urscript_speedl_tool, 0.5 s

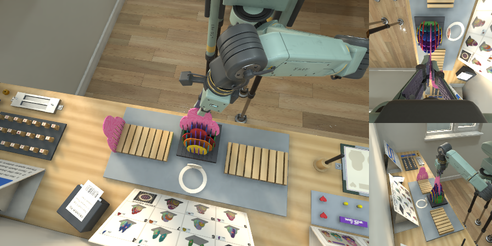R 18 530 256, -24 97 6, -21 0 -98, 2. Camera 1650, -5 92 38, 100 6 0

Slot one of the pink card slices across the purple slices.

speedl(in_tool([0.006, 0.000, 0.024, 0.00, 0.00, 0.00]), a=5)
rq_move(255)
